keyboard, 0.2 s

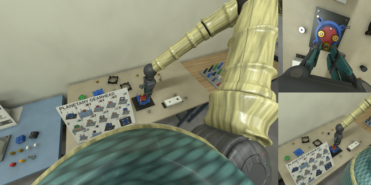R 71 669 496, 1 100 0, -35 1 94, 26. Base. Head -21 53. Camera 787, 0 80 60, 100 0 0

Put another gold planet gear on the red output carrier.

> f14 x25
